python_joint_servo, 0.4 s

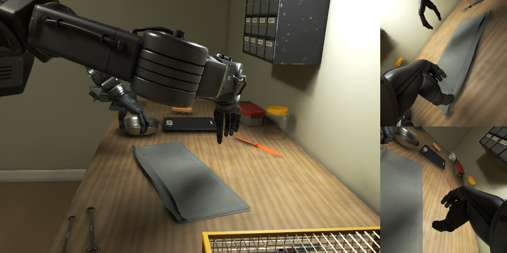R joints 33 78 -45 104 80 -43 -5, 495 -364 134, 1 1 -100, 89 45 2, 44, tips 13 11 104, 18 68 105, 3 67 105, -11 68 102, -23 69 92. L joints 94 16 -125 105 45 -29 60, 441 -66 88, 1 -1 -100, -49 87 -1, 44, tips 12 -11 104, 18 -67 106, 3 -68 105, -11 -68 103, -23 -70 92. Torso joints 822. Camera -202 -826 426, 74 60 -31, 64 -77 3
right.servo_j([0.571, 1.353, -0.788, 1.820, 1.394, -0.759, -0.086])
right.gripper.move(0.044)
right.move_thumb(0.013, 0.011, 0.104)
right.move_index(0.018, 0.068, 0.105)
right.move_middle(0.003, 0.067, 0.105)
right.move_ring(-0.011, 0.068, 0.102)
right.move_little(-0.023, 0.069, 0.092)
left.servo_j([1.638, 0.271, -2.173, 1.836, 0.782, -0.500, 1.047])
left.gripper.move(0.044)
left.move_thumb(0.012, -0.011, 0.104)
left.move_index(0.018, -0.067, 0.106)
left.move_middle(0.003, -0.068, 0.105)
left.move_ring(-0.011, -0.068, 0.103)
left.move_little(-0.023, -0.070, 0.092)
torso.move(0.822)

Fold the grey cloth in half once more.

right.servo_j([0.603, 1.219, -0.808, 1.721, 1.503, -0.823, -0.401])
right.move_little(-0.023, 0.070, 0.092)
left.servo_j([1.828, -0.019, -2.379, 1.690, 1.287, -0.108, 0.599])
left.move_thumb(0.013, -0.012, 0.104)
left.move_index(0.018, -0.068, 0.106)
